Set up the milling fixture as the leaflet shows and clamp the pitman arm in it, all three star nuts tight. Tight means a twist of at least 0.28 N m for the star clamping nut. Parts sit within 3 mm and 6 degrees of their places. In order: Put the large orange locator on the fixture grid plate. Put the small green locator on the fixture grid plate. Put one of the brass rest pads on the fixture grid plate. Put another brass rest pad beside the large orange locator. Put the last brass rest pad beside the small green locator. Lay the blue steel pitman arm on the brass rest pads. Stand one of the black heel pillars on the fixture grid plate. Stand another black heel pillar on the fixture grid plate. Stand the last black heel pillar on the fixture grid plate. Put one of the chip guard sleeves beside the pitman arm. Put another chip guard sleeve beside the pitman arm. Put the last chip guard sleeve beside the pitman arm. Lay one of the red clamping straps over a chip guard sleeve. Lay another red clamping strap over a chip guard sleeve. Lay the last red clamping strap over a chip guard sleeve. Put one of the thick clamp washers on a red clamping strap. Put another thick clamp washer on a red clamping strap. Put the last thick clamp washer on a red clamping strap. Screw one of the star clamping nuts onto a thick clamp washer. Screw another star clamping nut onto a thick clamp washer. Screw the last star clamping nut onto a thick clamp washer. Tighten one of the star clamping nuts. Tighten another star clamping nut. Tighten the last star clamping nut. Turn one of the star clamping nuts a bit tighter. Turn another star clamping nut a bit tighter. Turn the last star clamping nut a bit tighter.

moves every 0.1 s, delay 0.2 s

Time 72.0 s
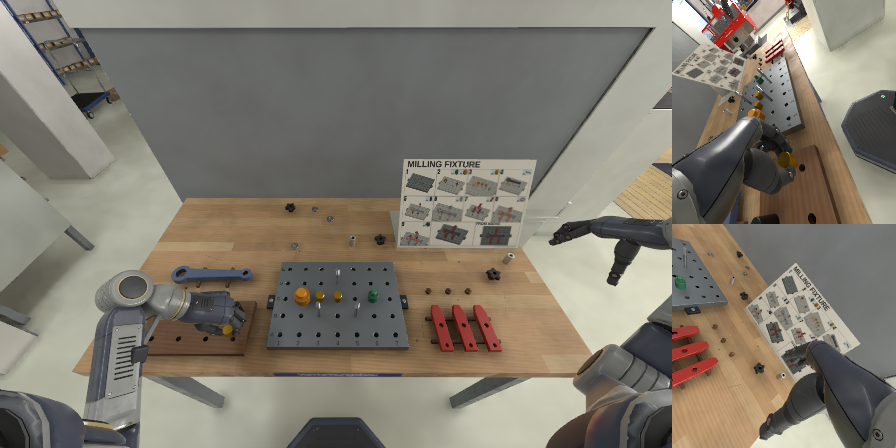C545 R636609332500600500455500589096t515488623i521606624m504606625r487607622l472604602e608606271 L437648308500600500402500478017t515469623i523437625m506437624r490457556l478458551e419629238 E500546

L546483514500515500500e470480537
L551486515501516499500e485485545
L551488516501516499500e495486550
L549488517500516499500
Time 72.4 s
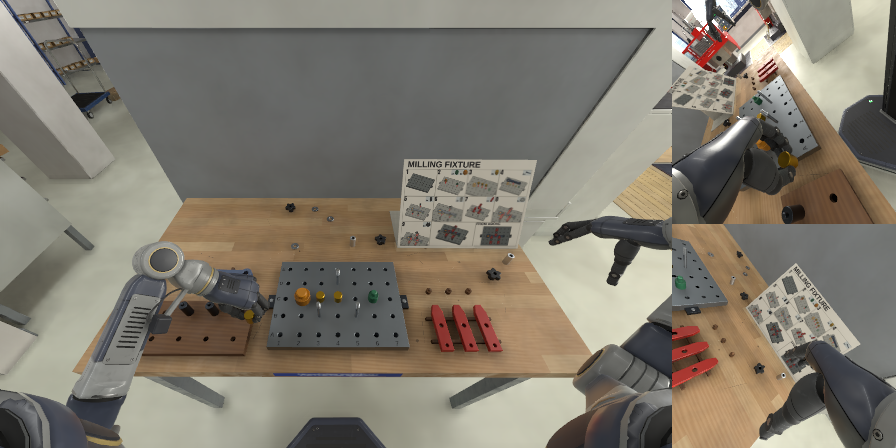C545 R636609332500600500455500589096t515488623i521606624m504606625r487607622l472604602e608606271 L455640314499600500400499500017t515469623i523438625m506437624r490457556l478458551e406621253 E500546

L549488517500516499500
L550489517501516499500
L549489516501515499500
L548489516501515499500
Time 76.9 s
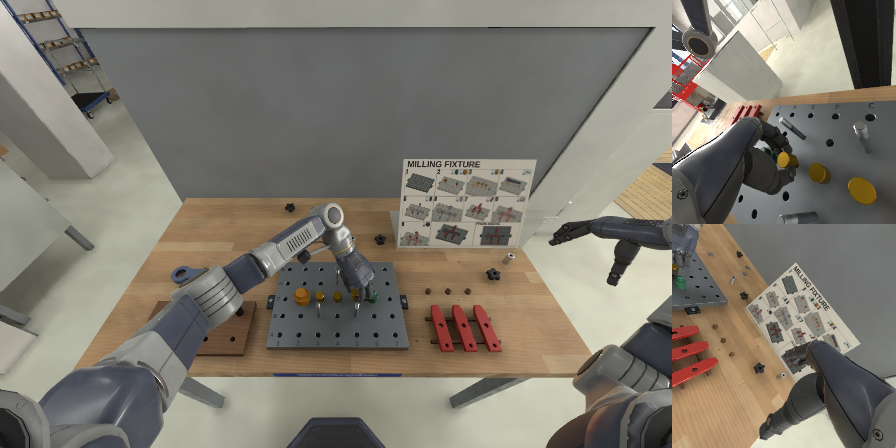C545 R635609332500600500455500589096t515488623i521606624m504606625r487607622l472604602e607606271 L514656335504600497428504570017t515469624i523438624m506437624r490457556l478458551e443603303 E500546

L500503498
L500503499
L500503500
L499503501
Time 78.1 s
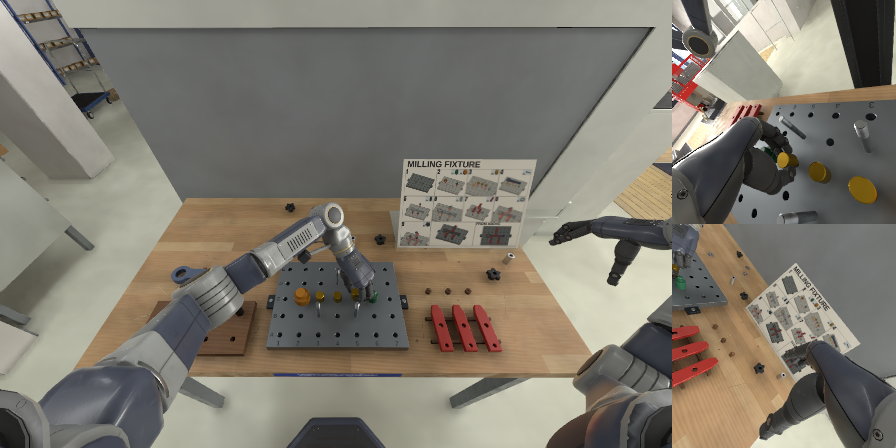C545 R636609332500600500455500589096t515488623i521606624m504606625r487607622l472604602e608606271 L514656335504600497428504570017t515469624i523438624m506438624r490457556l478458551e444603303 E500546

hold
hold
L498500498
L498496497501500501500
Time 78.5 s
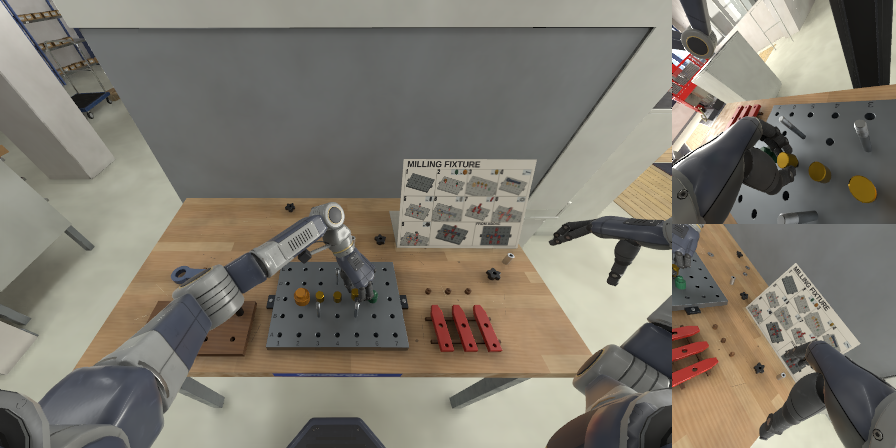C545 R635609332500600500455500589096t515488623i521606624m504606625r487607622l472604602e608606271 L514656335503600497429504570017t515469624i523438624m505437624r490457556l478458551e444603303 E500546

L496493497502500502500
L494491497502500502500
L495493498
hold
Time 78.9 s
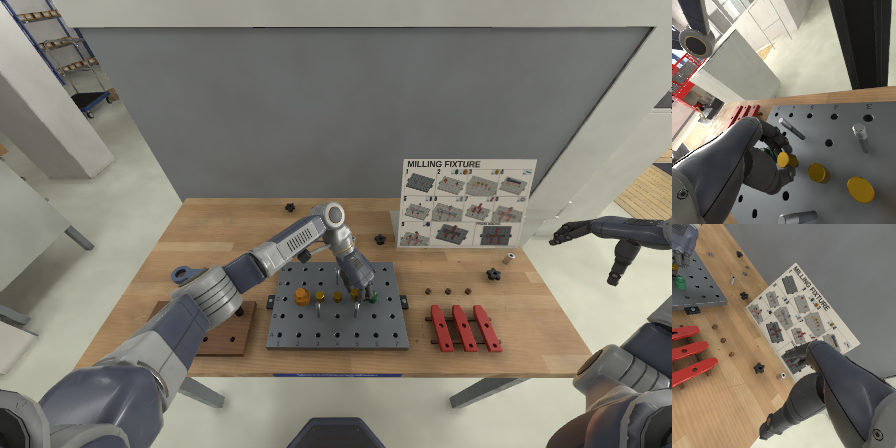C545 R635609332500600500455500589096t515488623i521606624m504606625r487607622l472604602e607606270 L513654335501600499429501570017t515469624i523437625m505437625r490457556l478458551e442603303 E500546

hold
hold
hold
hold
hold
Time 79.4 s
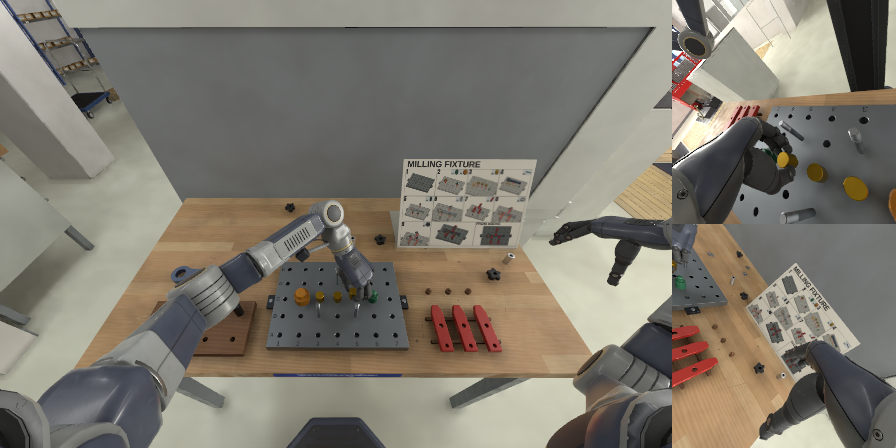C545 R635609332500600500455500589096t515488623i521606624m504606625r487607622l472604602e608606270 L512653335500600499429501570017t515469624i523437625m505437625r490457556l478458551e442602303 E500546

hold
L501501499501500499500
L503502499502500499500
L503503499501500499500
L501503499
L500503499m501507498
L499503499
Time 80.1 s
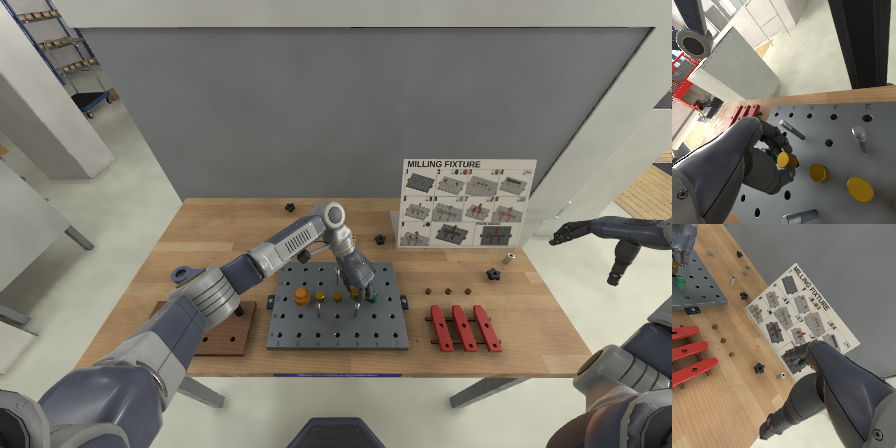C545 R635609332500600500455500589096t515488623i521606624m504606625r487607622l472604602e608606270 L514654335502600501429501570017t515469624i523437625m505437625r490457556l478458551e442603303 E500546

L499503499
L498504499
hold
L498504498
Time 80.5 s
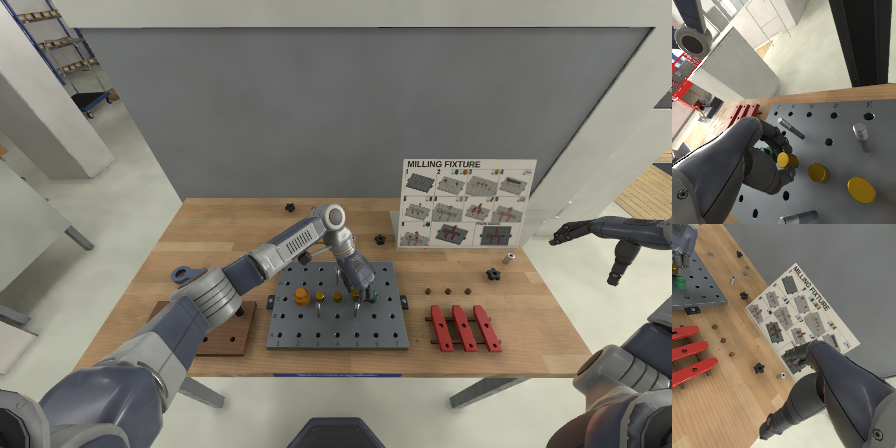C545 R635609332500600500455500589096t515488623i521606624m504606625r487607622l472604602e608606271 L514656335502600501429501570017t515469624i523437625m506437625r490457556l478458551e443603302 E500546

hold
hold
hold
hold
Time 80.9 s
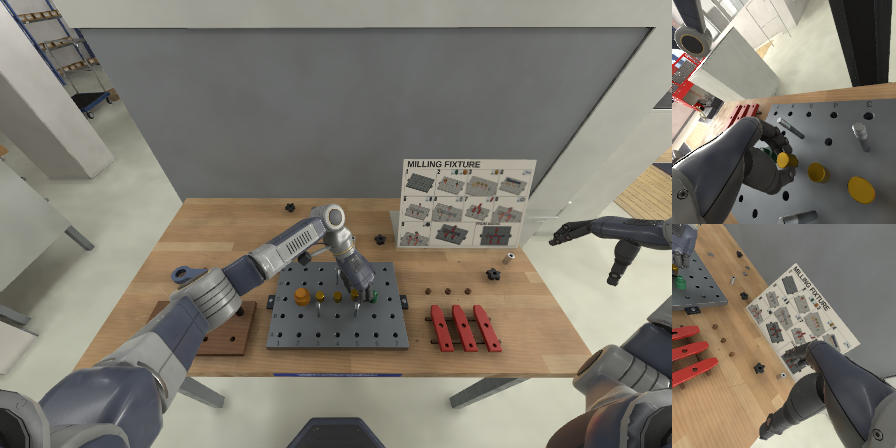C545 R636609332500600500455500589096t515488623i521606624m504606625r487607622l472604602e608606271 L514656335502600501429501570017t515469624i523438624m506437625r490457556l478458551e443604303 E500546

hold
L499500499
L498496499500500501500
L496492499500500502500
L495489499
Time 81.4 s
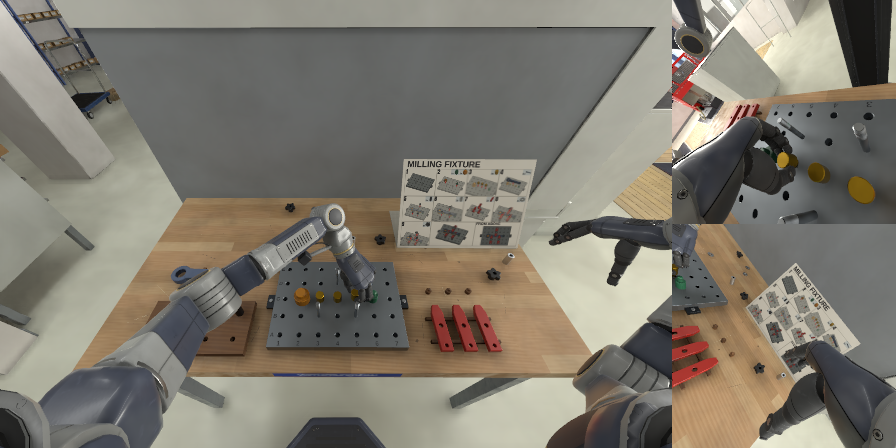C545 R636609332500600500455500589096t515488623i521606624m504606625r487607622l472604602e608606271 L514655335501600501429501570017t515469624i523437625m506437625r490457556l478458551e443603303 E500546

L496492499
hold
Lt502486496m499508497
hold
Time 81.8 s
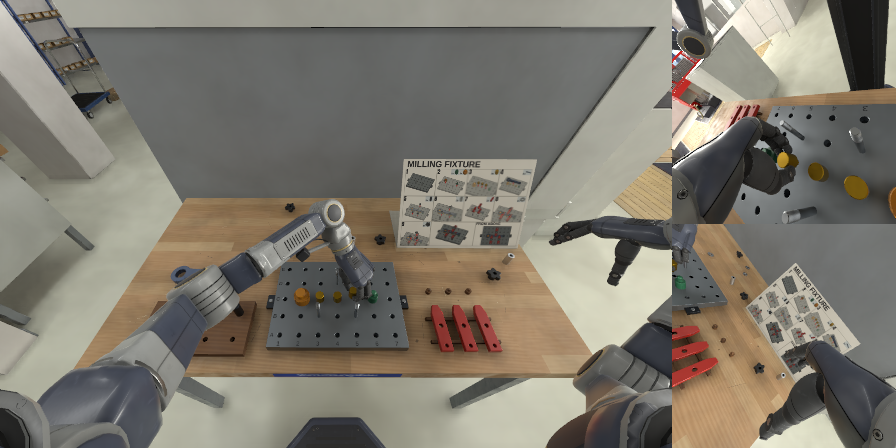C545 R635609332500600500455500589096t515488623i521606624m504606625r487607622l472604602e608606271 L512653335500600501429500570017t515469624i523437625m507437625r490457556l478458551e442603303 E500546

hold
hold
hold
hold
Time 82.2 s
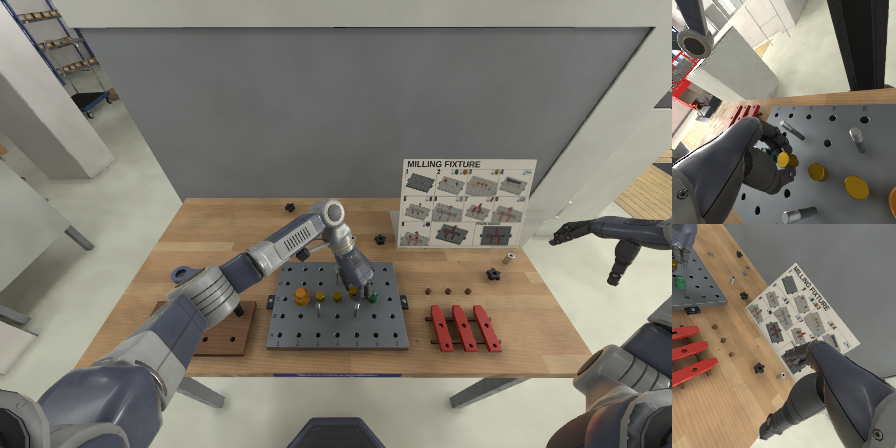C545 R635609332500600500455500589096t515488623i521606624m504606625r487607622l472604602e608606270 L512653335500600501429500570017t515469624i523437625m506437625r490457556l478458551e442603303 E500546

L501501498500500499500
L503503498500500498500
L503504499
L501503499
L500502499
L500502499
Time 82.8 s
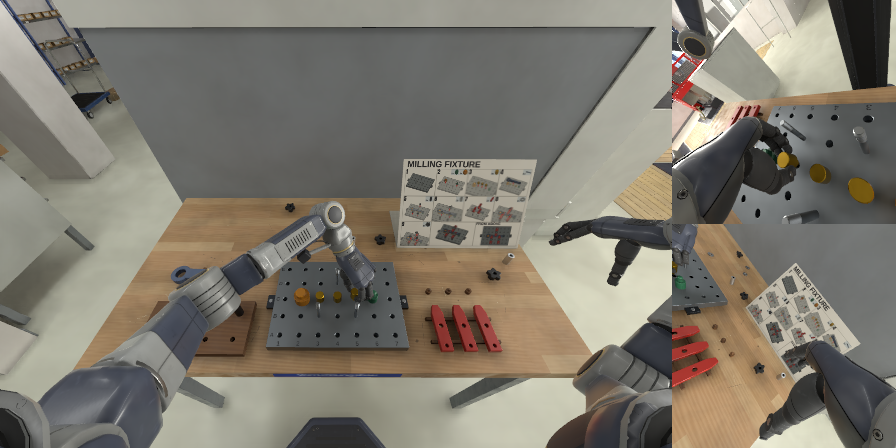C545 R635609332500600500455500589096t515488623i521606624m504606625r487607622l472604602e608606270 L514654335502600500429501570017t515469624i523437625m506437625r490457556l478458551e443603302 E500546

L501503499
L500504498
hold
L499502498
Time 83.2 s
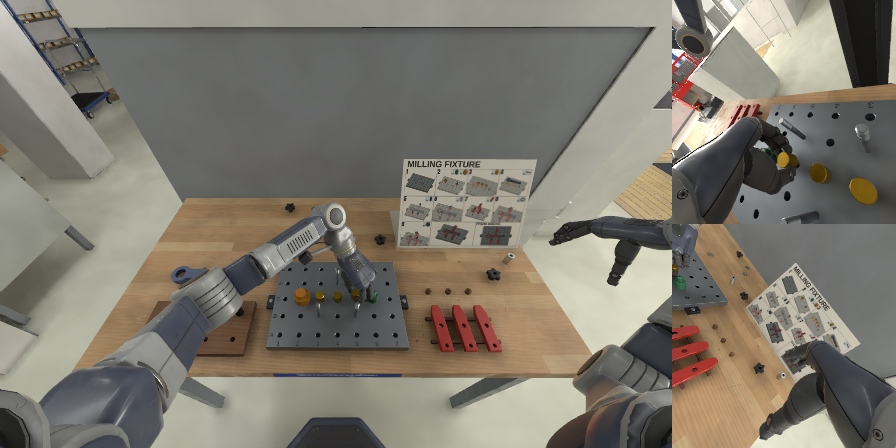C545 R635609332500600500455500589096t515488623i521606624m504606625r487607622l472604602e608606270 L515656335502600500429501570017t515469624i523437625m506437625r490457556l478458551e443604302 E500546

hold
hold
L498501498
Lt500486496i499506499m500507497
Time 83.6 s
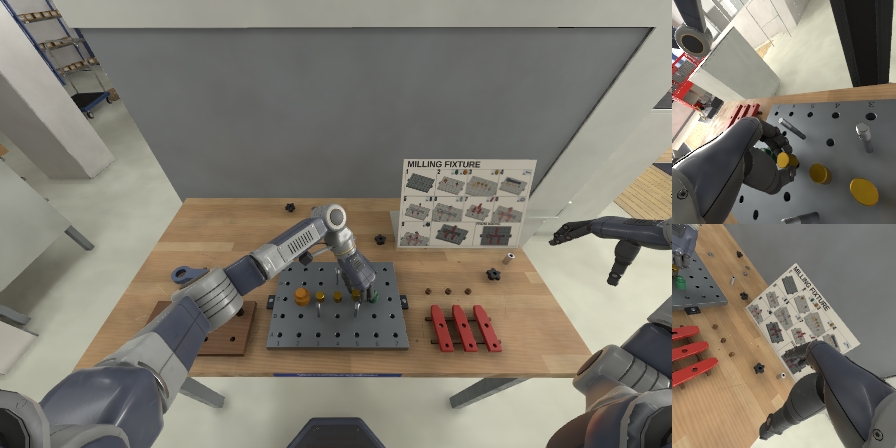C545 R636609332500600500455500589096t515488623i521606624m504606625r487607622l472604602e608606271 L515656335502600501429501570016t515469624i523438625m506437625r490457556l478458551e443604302 E500546

L499501497
L500501497
L500501499
L500501500
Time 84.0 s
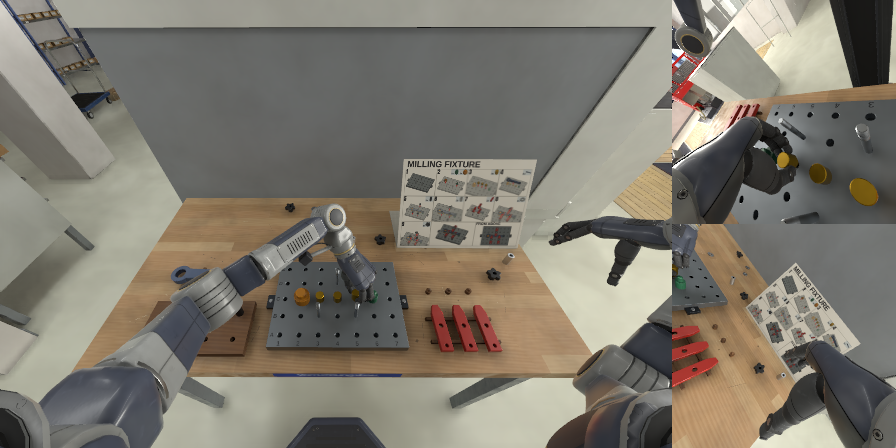C545 R635609332500600500455500589096t515488623i521606624m504606625r487607622l472604602e608606271 L515656335502600501429501570017t515469624i523438625m506438625r490457556l478458551e443604302 E500546

L498501500
L497501500
L497501499
L497501498
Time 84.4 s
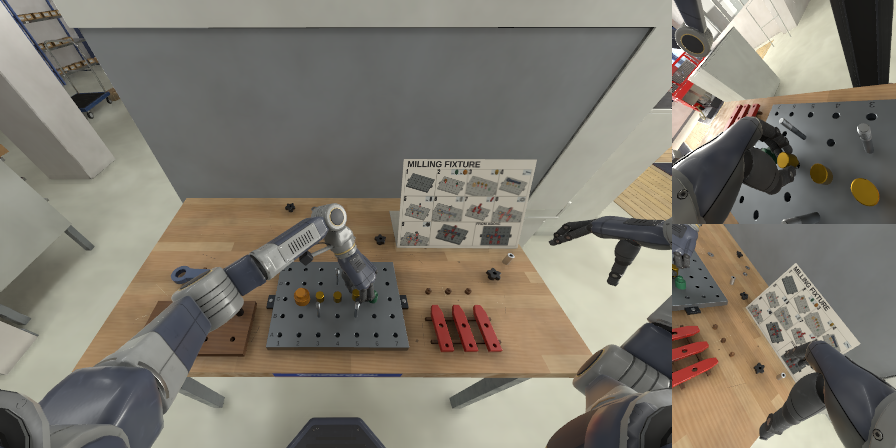C545 R636609332500600500455500589096t515488623i521606624m504606625r487607622l472604602e608606271 L514656335502600500429501570017t515469624i523438625m506437625r490457556l478458551e443604303 E500546

hold
L498502499
hold
hold
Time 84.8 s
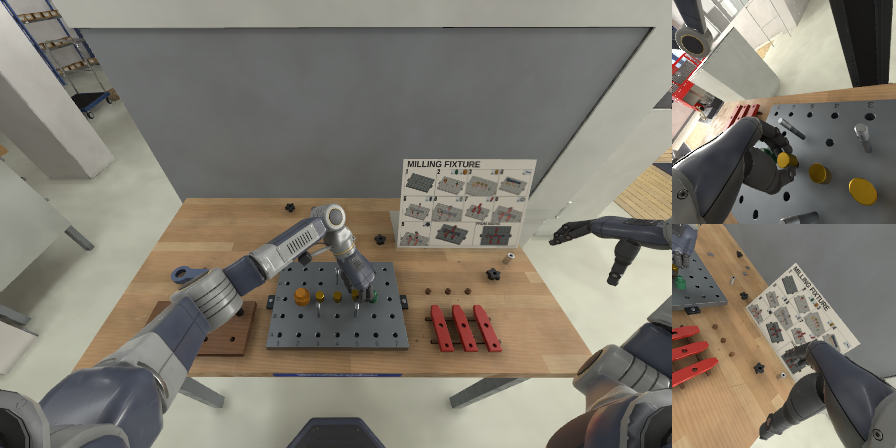C545 R635609332500600500455500589096t515488623i521606624m504606625r487607622l472604602e607606271 L514656335502600501429501570017t515469624i523438625m506437625r490457556l478458551e443604302 E500546

hold
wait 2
L498498498
L497495498500500501500e498495503
L495491498
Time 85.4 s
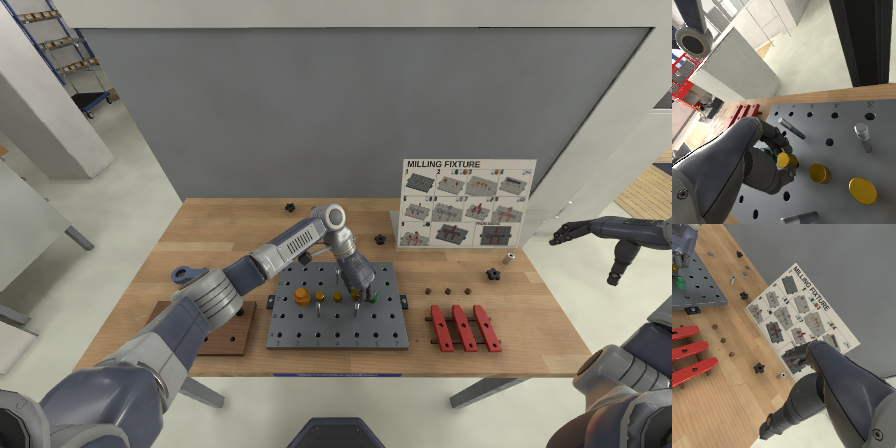C545 R635609332500600500455500589096t515488623i521606624m504606625r487607622l472604602e607606271 L514655335502600501429501570017t515469624i523437625m506437625r490457556l478458551e443604302 E500546

L493489499499500501500
L494493498499500501500
hold
hold
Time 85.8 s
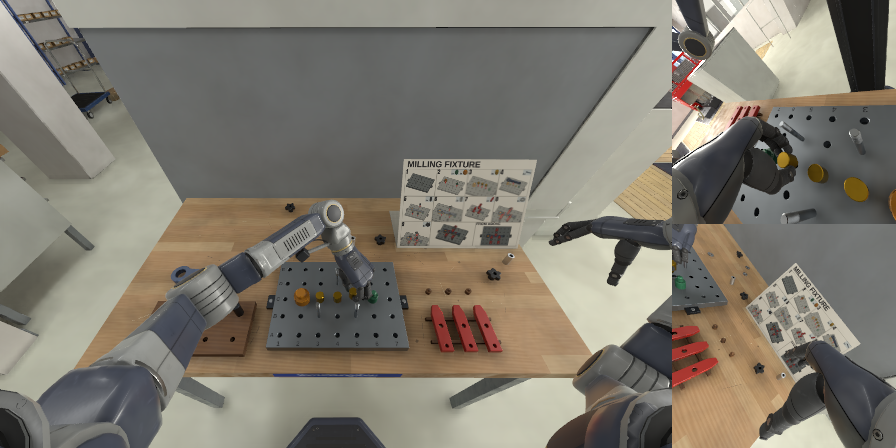C545 R635609332500600500455500589096t515488623i521606624m504606625r487607622l472604602e608606270 L512652334500600500429501570017t515469624i523437625m506437625r490457556l478458551e441602303 E500546

hold
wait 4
L502501501
L504502502
L503502501
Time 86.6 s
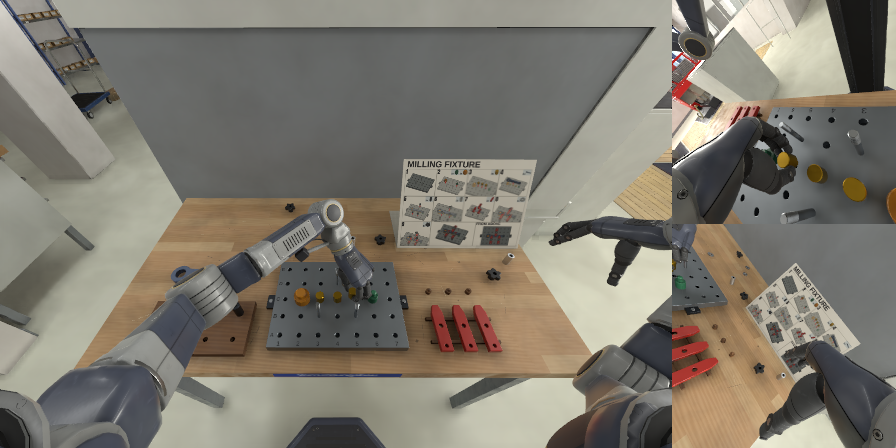C545 R635609332500600500455500589096t515488623i521606624m504606625r487607622l472604602e608606270 L512653334500600499429501570017t515469624i523437625m506437625r490457556l478458551e442602303 E500546

L501502500
L500502499
L499503498
L500503498
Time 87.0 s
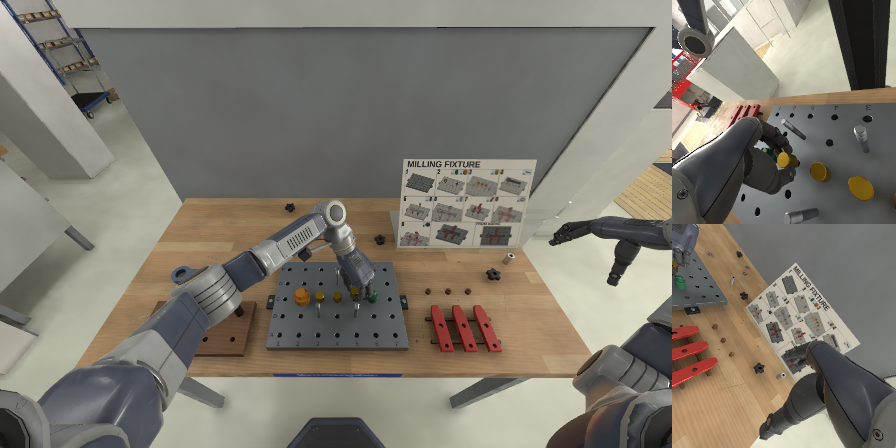C545 R635609332500600500455500589096t515488623i521606624m504606625r487607622l472604602e607606270 L514654335500600499429501570017t515469624i523437625m506437625r490457556l478458551e443602303 E500546

L500503499
L500503499500500499500
L499504498
hold
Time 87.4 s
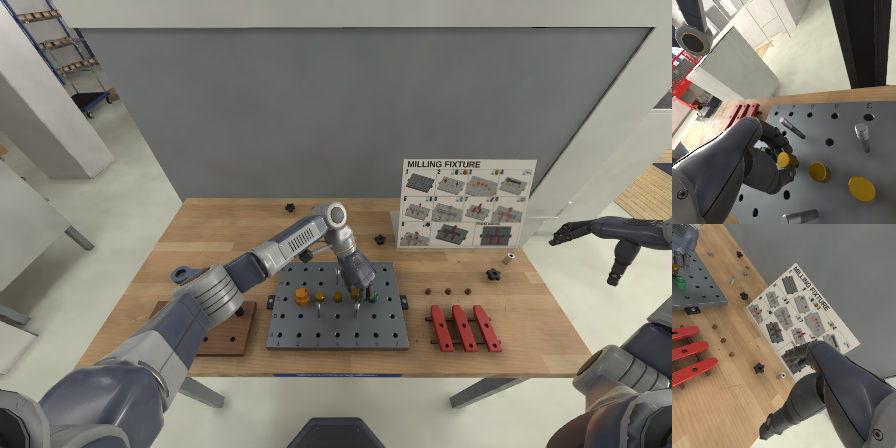C545 R635609332500600500455500589096t515488623i521606624m504606625r487607622l472604602e607606270 L514656335500600499429501570017t515469624i523437625m506437625r490457556l478458551e444603303 E500546

hold
L499499499
hold
L499500499
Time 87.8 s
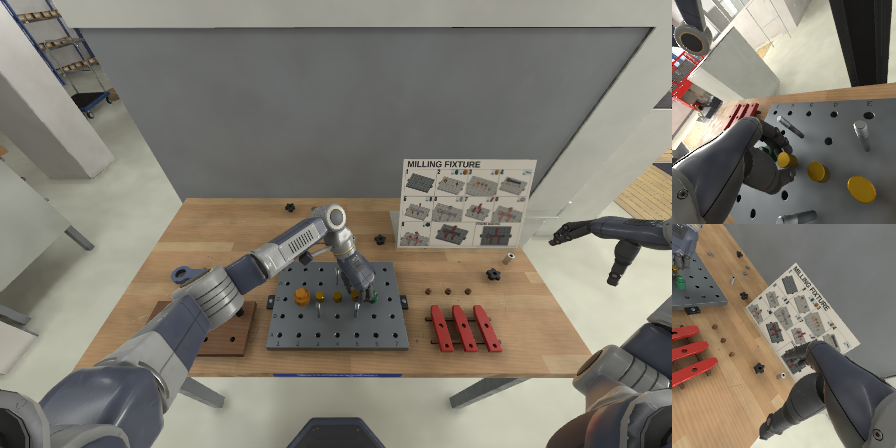C545 R635609332500600500455500589096t515488623i521606624m504606625r487607622l472604602e608606270 L514657335501600499429501570017t515469624i523437625m506437625r490457556l478458551e444603303 E500546

L499504499
L499507499
L499505499
hold
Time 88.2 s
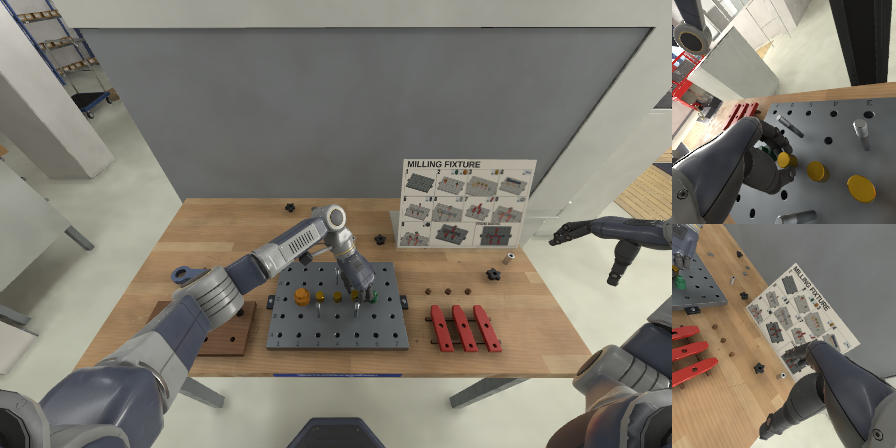C545 R635609332500600500455500589096t515488623i521606624m504606625r487607622l472604602e607606270 L514658335501600499429501570017t515469624i523437625m506437625r490457556l478458551e444603303 E500546

hold
hold
hold
Lt500493498i500503499m500504498
L499499499t500501500i500501500m500501500
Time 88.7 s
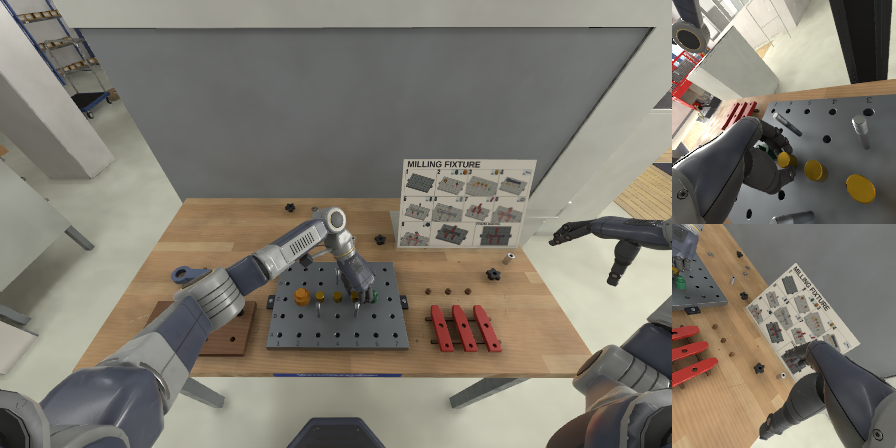C545 R635609332500600500455500589096t515488623i521606624m504606625r487607622l472604602e608606271 L514659335501600499429501570017t515469624i523437625m506437625r490457556l478458551e444604303 E500546

L499498499t500502500i500498500m500499500
L499497499t500503500i500497500m500497500
L499497499t500503500i500496500m500496500
L499496499t500507500i500492500m500493500r500501502l500501501
L498489499m500494500r500500504l501503503
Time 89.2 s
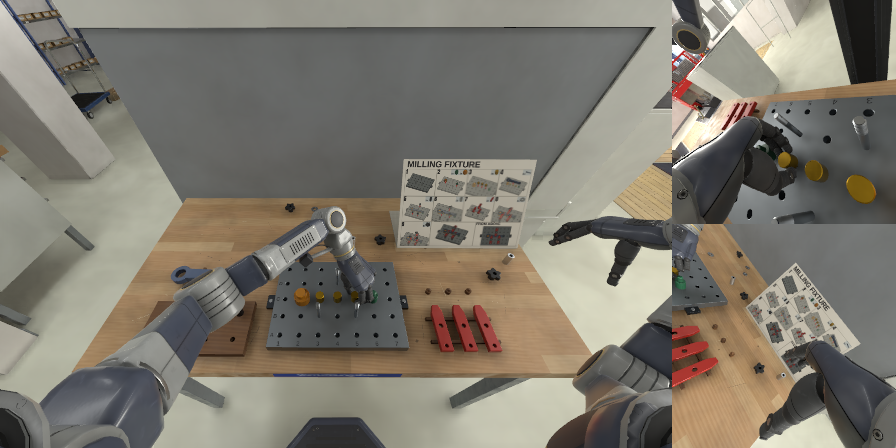C545 R635609332500600500455500589096t515488623i521606624m504606625r487607622l472604602e607606270 L514658335501600499429501570022t515472624i524435625m506435625r490457556l478458551e444603303 E500546

L498481498r500501504l501502505
L499473498r500503504
L500470498m501499500r500503504l500500502
L499480498r500501504l500499503e498491506
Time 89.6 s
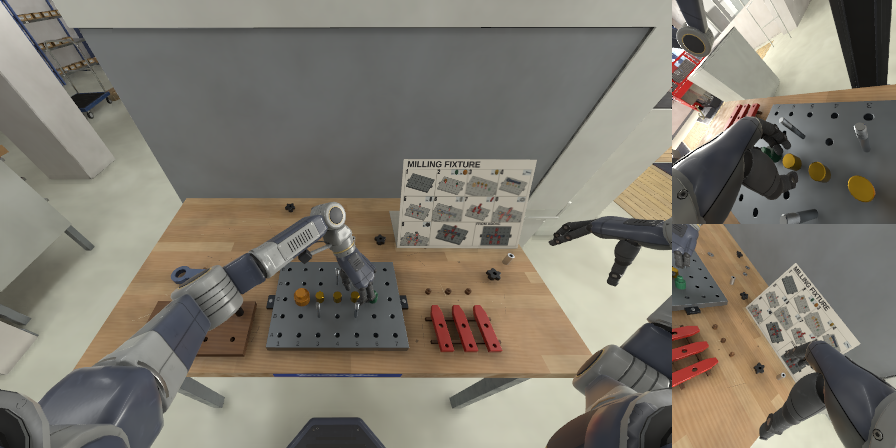C545 R635609332500600500455500589096t515488623i521606624m504606625r487607622l472604602e607606270 L514653335501600500429501570035t515478624i524428625m506428625r490458560l479461555e443602303 E500546

Lr500499503
L499499499r500500502
Lr500500502l500500501
hold
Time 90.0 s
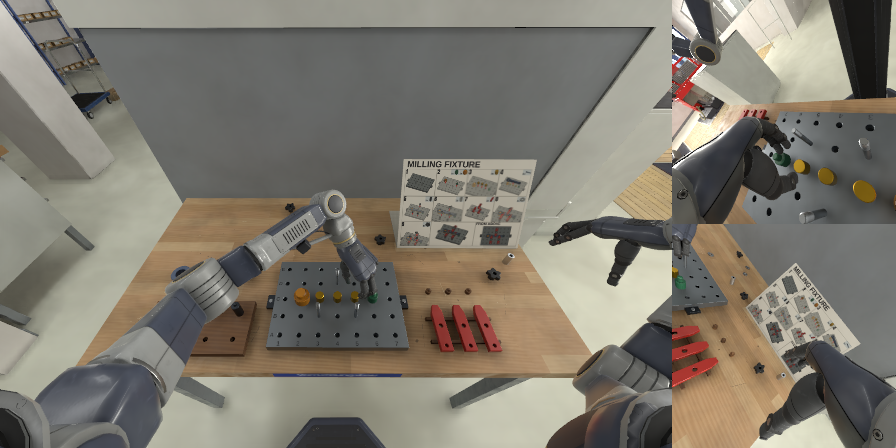C545 R635609332500600500455500589096t515488623i521606624m504606625r487607622l472604602e607606270 L514646335501600499429501570036t515478624i524427625m507428625r490459564l478460558e442600305 E500546

hold
Ll501501501
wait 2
L488494501500493499500t500504500i500496500m500496500
L476490504500486498500
L469495505500482497500
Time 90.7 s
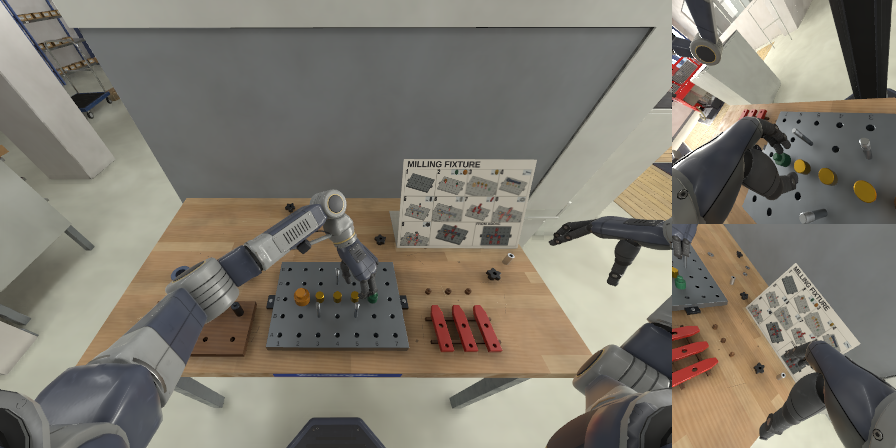C545 R635609332500600500455500589096t515488623i521606624m504606625r487607622l472604602e607606270 L514645335501600499428501569036t515478624i524427625m507428625r490460566l479461559e439601304 E500546

L467501505499481497500
L466503505499481497500
L467502505499482497500
L468502505498482498500e477511478
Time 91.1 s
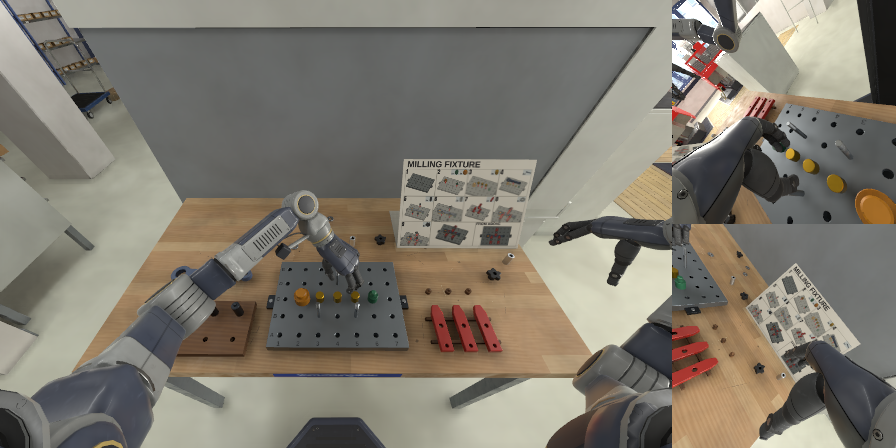C545 R636609332500600500455500589096t515488623i521606624m504606625r487607622l472604602e608606271 L501644338505600500412505547043t515482624i524424625m507424625r490460566l479461559e426608295 E500546

L469502506498481497500e480510478
L469503505498481497500e484512477
L469502505498482497500e487512477
L469501505498482498500e489510477
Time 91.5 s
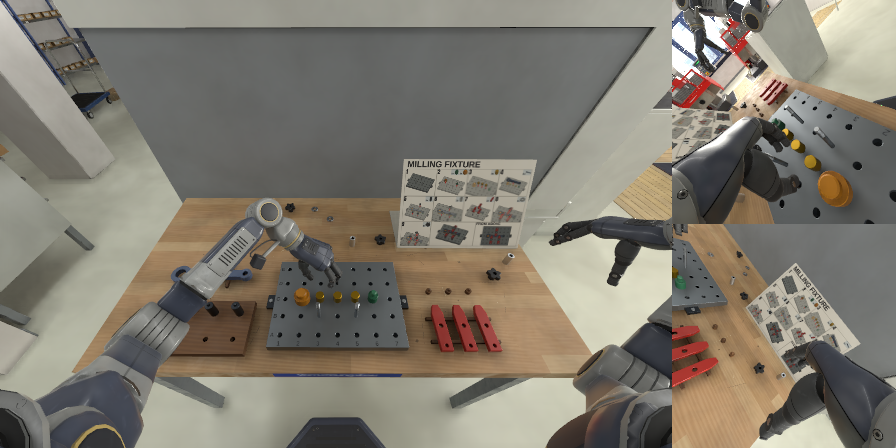C545 R636609332500600500455500589096t515488623i521606624m504606625r487607622l472604602e608606271 L487645340510599499403510520044t515482624i524424625m507424625r490460566l479461559e417613284 E500546

L468501505498481498500e490509478
L468501504498481497500
L467501504497482497500
L467500504497482497500
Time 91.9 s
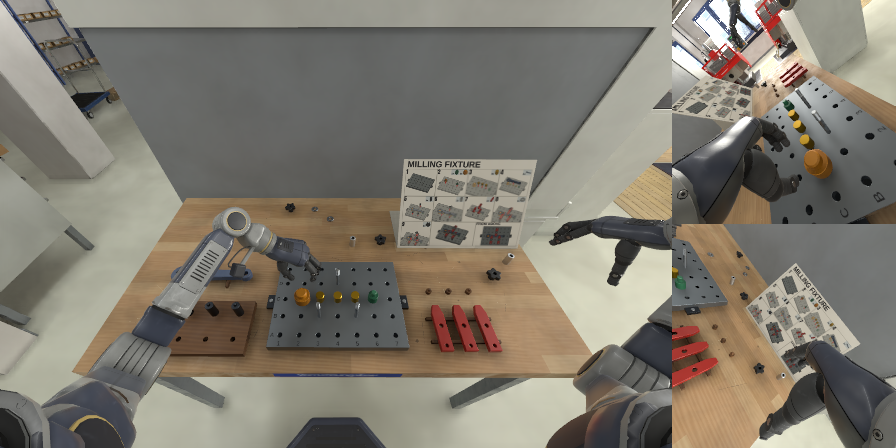C545 R636609332500600500455500589096t515488623i521606624m504606625r487607622l472604602e608606271 L474646343514599500401514491044t515482624i524424625m507424625r490460566l479461559e413618273 E500546

L467500503497482497500
L467501504497482498500
L467501505496482498500
L469502504496482497500
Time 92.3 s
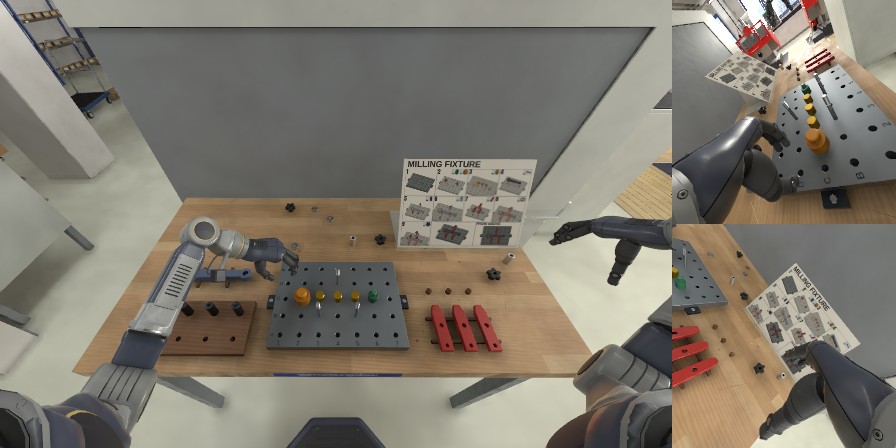C545 R636609332500600500455500589096t515488623i521606624m504606625r487607622l472604602e608606271 L460646344519598500408518464044t515482624i524424625m507424625r490460566l479461559e412621265 E500546

L469501504496482497500e498502487
L469501505496482498500e496500490
L468502506496482498500
L468503505495482497500
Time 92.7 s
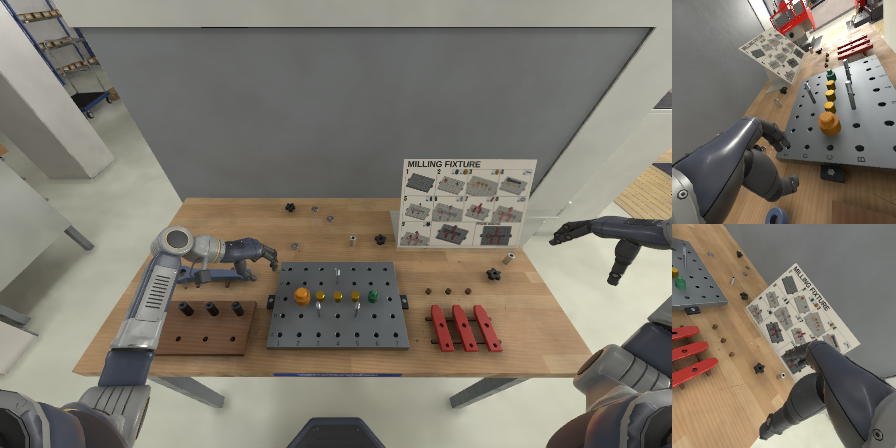C545 R636609332500600500455500589096t515488623i521606624m504606625r487607622l472604602e608606271 L446647347524597500423519439044t515482624i524424625m507424625r490460566l479461559e412623259 E500546

L467503505495482497500
L468503505495482497500
L469502505495482497500
L469501505495482498500
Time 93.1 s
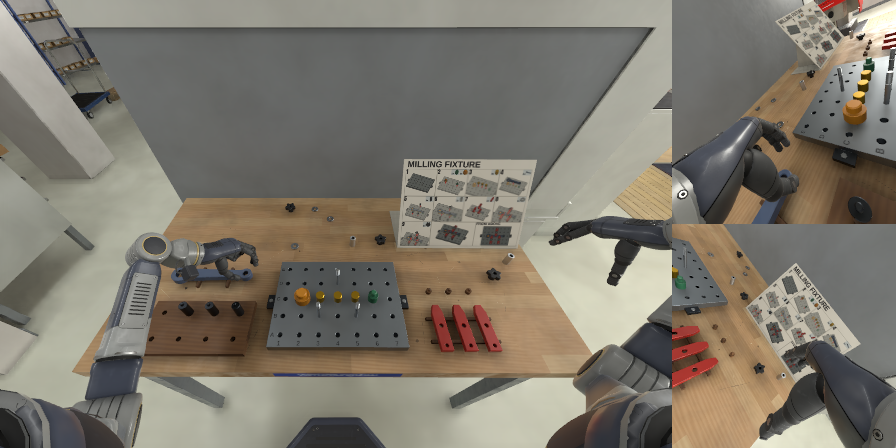C545 R636609332500600500455500589096t515488623i521606624m504606625r487607622l472604602e608606271 L432648349528596500443516419044t515482624i524424625m507424625r490460566l479461559e412623256 E500546

L467501504495482498500
L467501504494482497500e492495500
L468501505494482497500
L468502505494482497500
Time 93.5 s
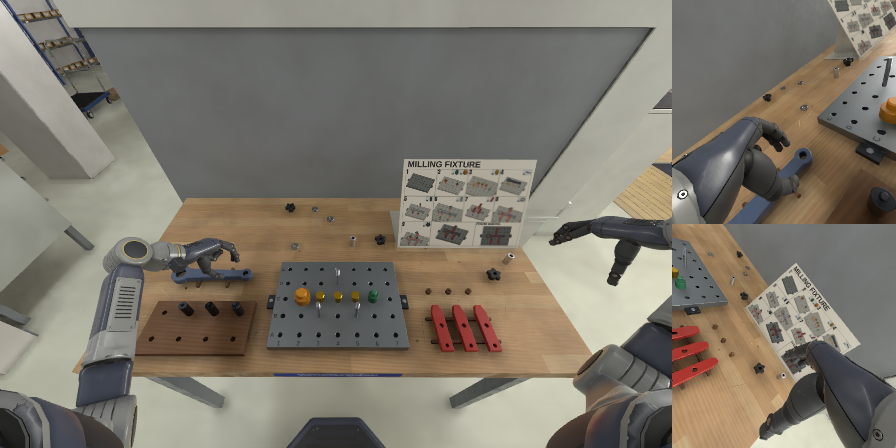C545 R636609332500600500455500589096t515488623i521606624m504606625r487607622l472604602e608606271 L418649351532595500468511406044t515482624i524424625m507424625r490460566l479461559e410622256 E500546

L469504505494483498500
L476510503495486498500
L483513502496490499500
L491510501498494500500
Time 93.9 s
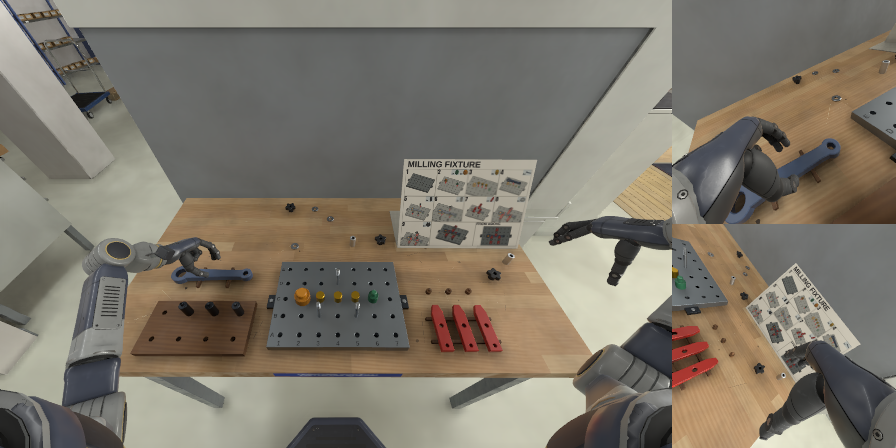C545 R636609332500600500455500589096t515488623i521606624m504606625r487607622l472604602e608606271 L405651354537593500494503400044t515482624i524424625m507424625r490460566l479461559e408621257 E500546

L497503500499498500500
hold
hold
hold
